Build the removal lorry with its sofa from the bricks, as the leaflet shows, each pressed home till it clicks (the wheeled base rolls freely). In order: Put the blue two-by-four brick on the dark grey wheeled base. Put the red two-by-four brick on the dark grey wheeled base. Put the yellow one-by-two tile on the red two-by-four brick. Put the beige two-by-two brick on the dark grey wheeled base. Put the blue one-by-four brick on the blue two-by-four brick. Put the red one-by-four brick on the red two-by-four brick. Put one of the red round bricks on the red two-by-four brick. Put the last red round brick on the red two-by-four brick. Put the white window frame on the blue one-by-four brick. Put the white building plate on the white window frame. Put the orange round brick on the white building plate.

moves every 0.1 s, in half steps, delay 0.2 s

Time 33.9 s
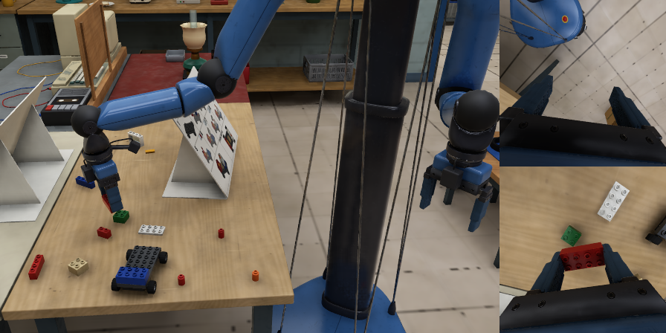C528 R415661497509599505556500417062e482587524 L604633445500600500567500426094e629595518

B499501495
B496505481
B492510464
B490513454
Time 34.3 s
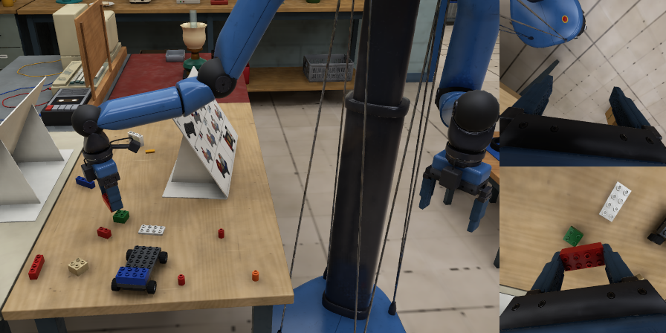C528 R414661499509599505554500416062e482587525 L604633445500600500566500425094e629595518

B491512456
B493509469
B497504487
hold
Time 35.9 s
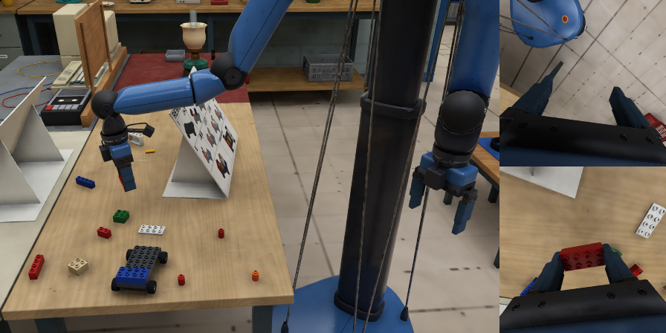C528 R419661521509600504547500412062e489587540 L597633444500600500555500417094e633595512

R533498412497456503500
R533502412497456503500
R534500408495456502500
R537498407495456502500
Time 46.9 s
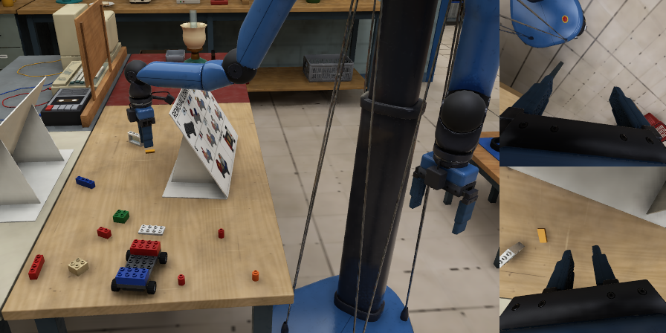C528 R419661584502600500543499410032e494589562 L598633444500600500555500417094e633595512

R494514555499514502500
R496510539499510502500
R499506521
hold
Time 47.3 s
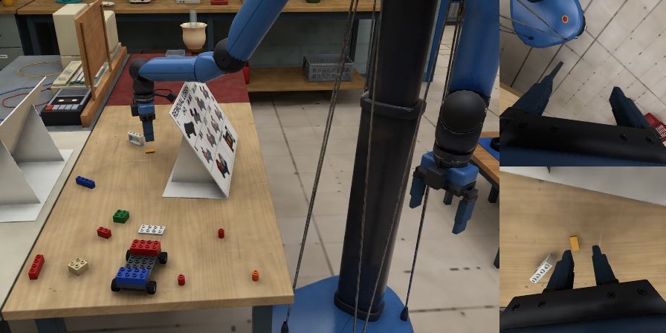C528 R418664599501600499531499405032e488584570 L598633444500600500555500417094e633595512

R500498500
hold
hold
hold
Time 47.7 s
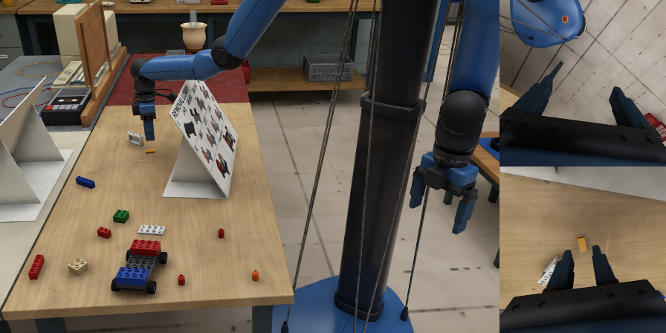C528 R417665603500600499529499404032e487584572 L598633444500600500555500417094e633595512

R498520499
R496540500
R496546500
R496544500
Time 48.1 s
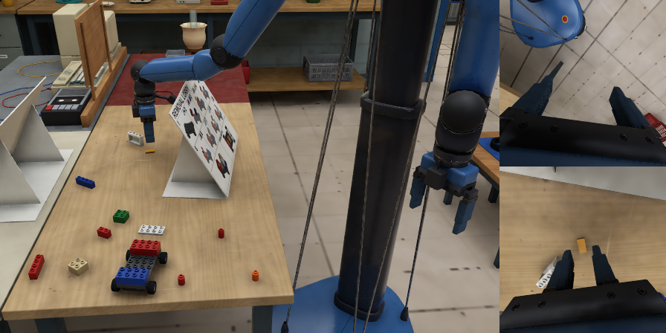C528 R417669603500600499529499404032e486583572 L598633444500600500555500417094e633595512

R497536501
R500524500
hold
R500500500
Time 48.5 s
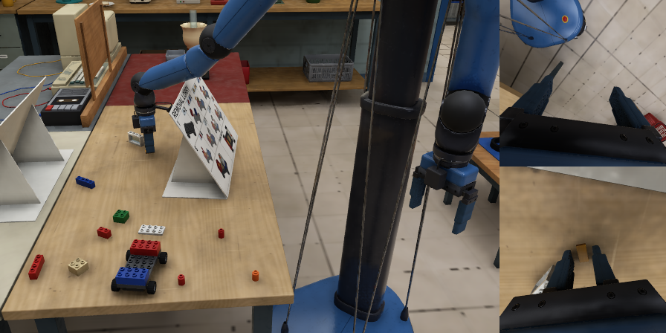C528 R416678603500600499529499404032e479577575 L598633444500600500555500417094e633595512

R500500500500502500468
hold
hold
hold
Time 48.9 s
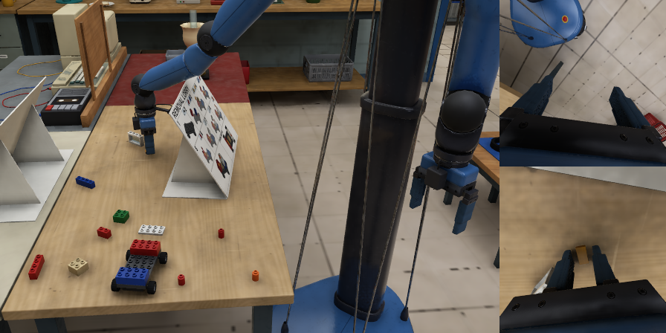C528 R416678603500600499528499404032e477575576 L598633444500600500555500417094e633595512

hold
hold
hold
hold
hold
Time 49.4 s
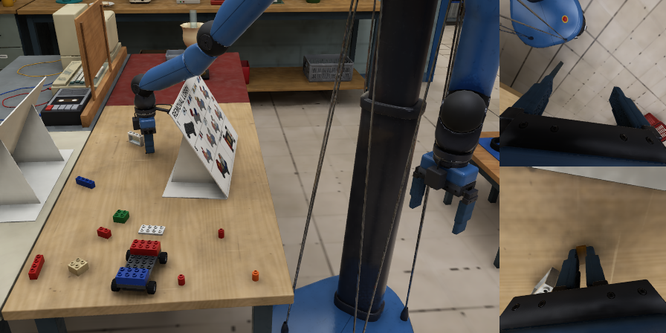C528 R416678603500600499528499404015e477575576 L598633444500600500555500417094e633595512

hold
R497476501
R494450498
R500434478
R506430455501504498500
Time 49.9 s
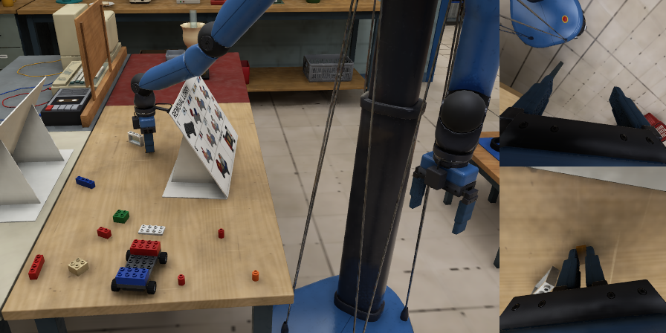C528 R416678603500600499528499404014e479577575 L598633444500600500555500417094e633595512

R508448426501506496500
R508470405501508496500
R509484397500510496500
R510488395500510496500
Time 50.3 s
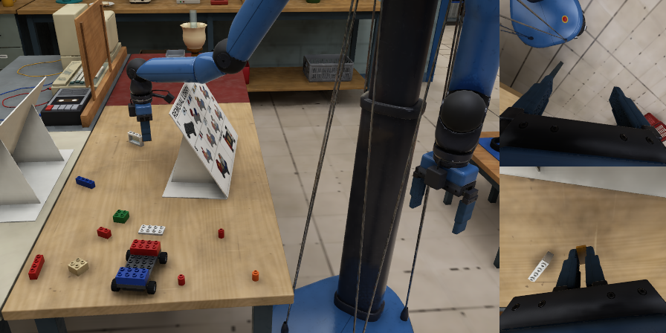C528 R417663594501600500525500403014e489586567 L598633444500600500555500417094e633595512

R510490393500510496500
R512490393500512496500
R511492395500514496500
R509492397499514497500
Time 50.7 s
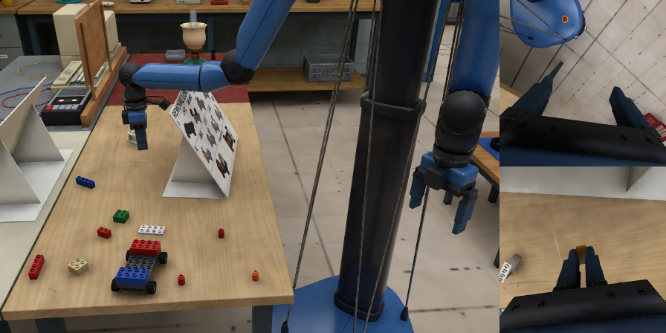C528 R419660571504600501518500402014e495590557 L598633444500600500555500417094e633595512

R510494395499514497500
R511498395499514497500
R513500396498512499500
R515500397498510499500
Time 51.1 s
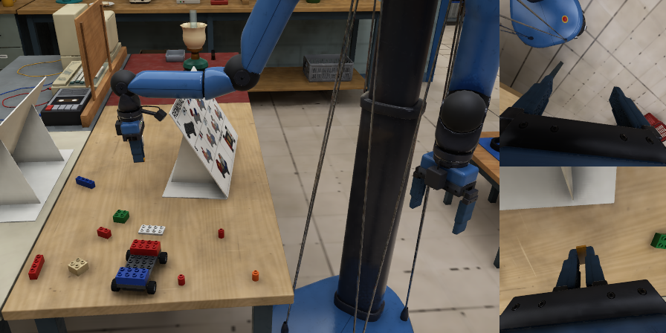C528 R421658547506600501507500400014e497591550 L598633444500600500555500417094e633595512

R521500399498510499500
R526500401499510502500
R526502401499508502500
R524502400499508502500
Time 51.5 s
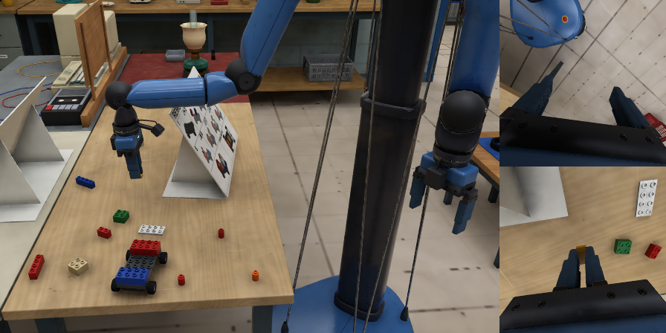C528 R424658527507600500500500400014e498591543 L598633444500600500555500417094e633595512

R523502400499506502500
R523504398499504502500
R525502398499502504500
R526502401
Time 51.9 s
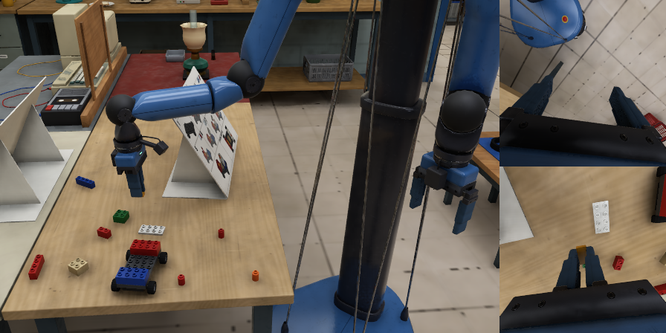C528 R430659502505600500492500400014e499591536 L598633444500600500555500417094e633595512

R526502403499500504500
R525504405499500504500
R525504415499500504500
R521502427
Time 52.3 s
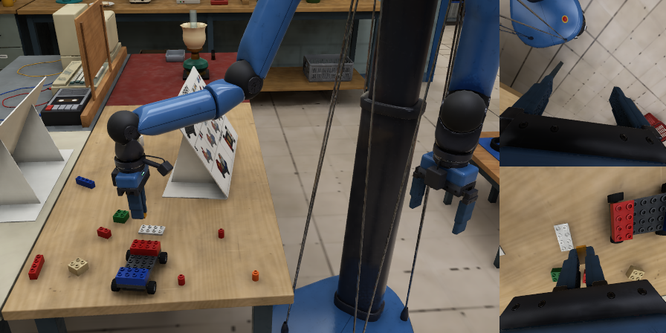C528 R436660479502600500491500400014e498588526 L598633444500600500555500417094e633595512

R514504445499500502500
R509508465
R504506482
hold
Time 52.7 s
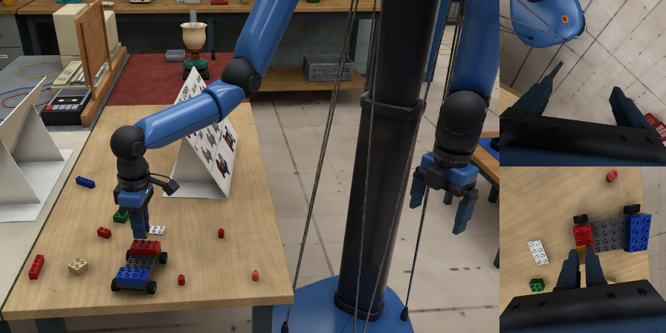C528 R440660464500600500491500400014e497584517 L598633444500600500555500417094e633595512

R500500500
hold
hold
hold
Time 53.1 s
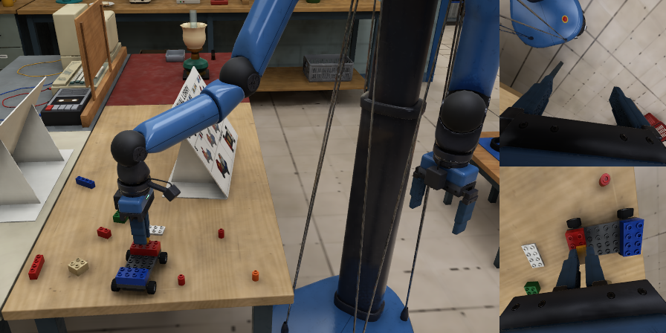C528 R441662461500600500491500400014e496583515 L598633444500600500555500417094e633595512

hold
hold
R502498501
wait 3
R502504501
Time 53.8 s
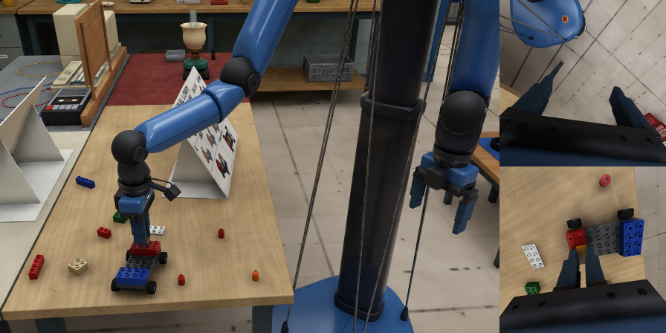C528 R441662461500600500491500400014e496583516 L598633444500600500555500417094e633595512

R503510499
R501510498
R498506499
R500506500
hold
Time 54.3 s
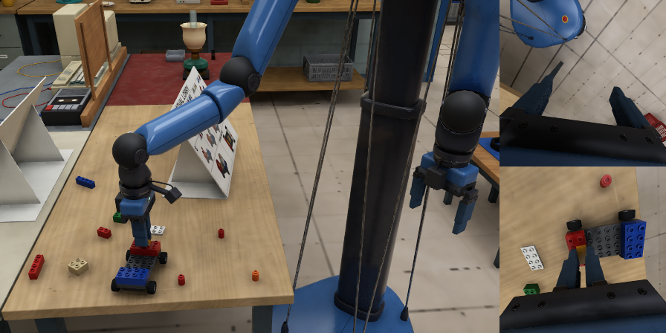C528 R442663461500600500491500400014e496583515 L598633444500600500555500417094e633595512

R502502501
hold
R502502501
R503500499
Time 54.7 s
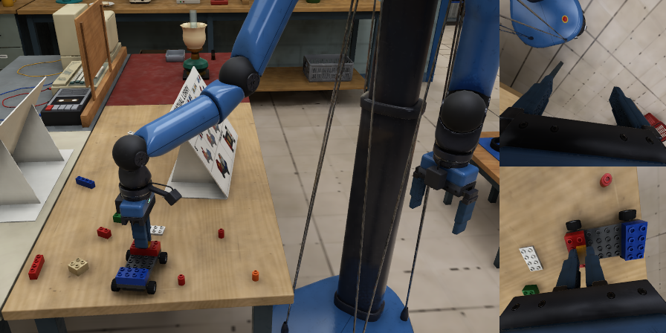C528 R442664461500600500491500400014e496583515 L598633444500600500555500417094e633595512

R503500499
hold
R502504501
R501508503
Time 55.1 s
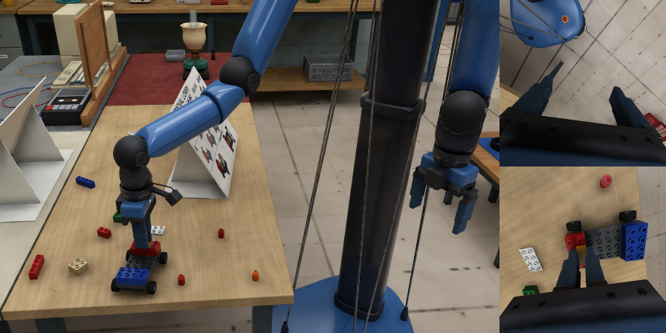C528 R442664460500600500491500400014e496583515 L598633444500600500555500417094e633595512

R502510501
R502512501
R502510501
hold
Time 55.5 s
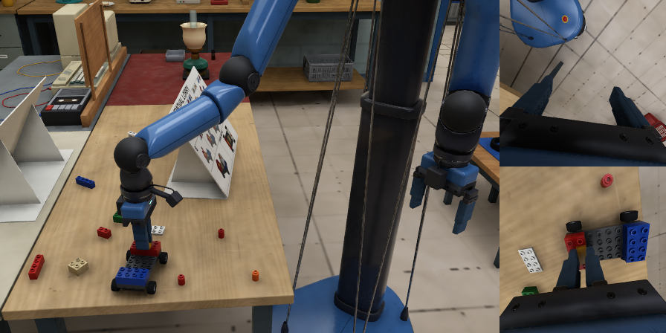C528 R442665460500600499491499400014e496583515 L598633444500600500555500417094e633595512

hold
hold
R502506501
R500506500500500500514
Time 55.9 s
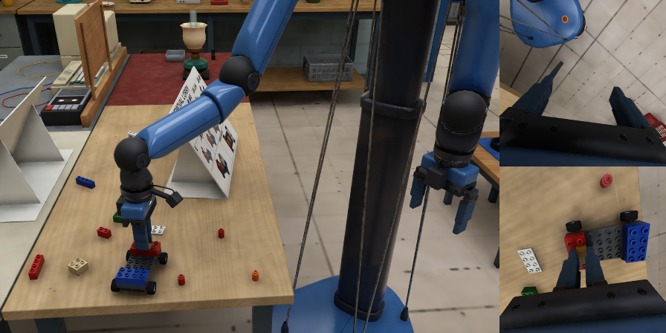C528 R442666460500600499491499400014e496582514 L598633444500600500555500417094e633595512

R500506500500500500509
hold
hold
hold
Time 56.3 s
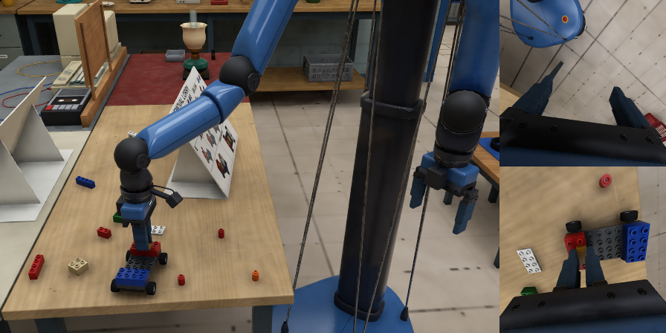C528 R442666460499600499491499400014e496582514 L598633444500600500555500417094e633595512

hold
R499502502
R498486506501498498500
R491468512500490500500
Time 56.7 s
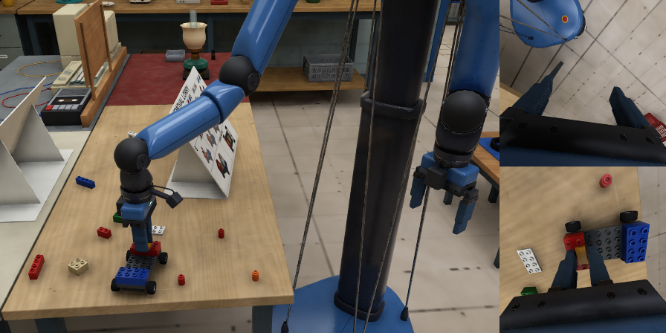C528 R442666460500600499491499400023e496582514 L598633444500600500555500417094e633595512

R471466532500472500500
R451474556500452500500
R442484568500440500500
R440494569500438500525
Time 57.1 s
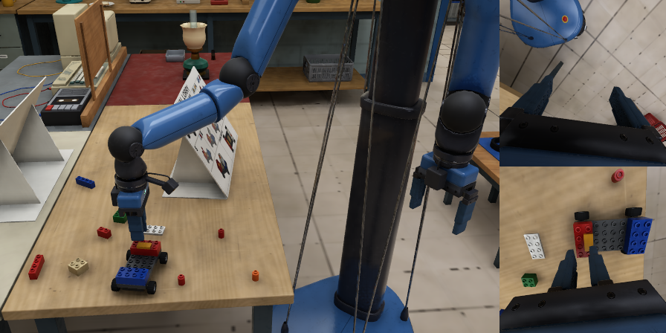C528 R437660465500600500507500400023e496584517 L598633444500600500555500417094e633595512

R437496566500438500500
R441494561500442500500
R451492552501450503500
R460494545501458503500
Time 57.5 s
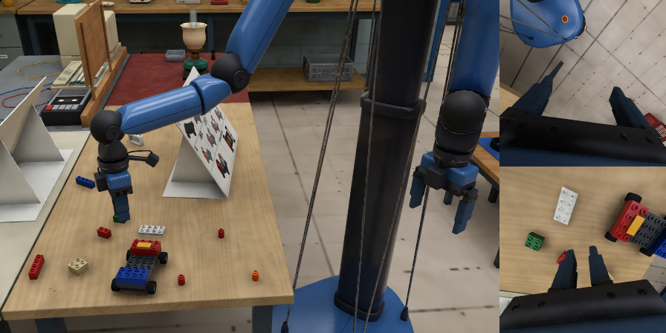C528 R424658480501600499551499414023e490583523 L598633444500600500555500417094e633595512

R470496534500468500500
R479496522500478500500
R489496513502488501500
hold
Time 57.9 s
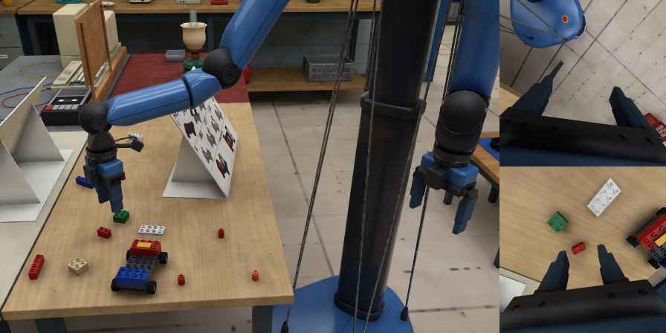C528 R416657489500600499574499433048e485581526 L598633444500600500555500417094e633595512

R500500500500500500500
hold
hold
B505497506
B513491515
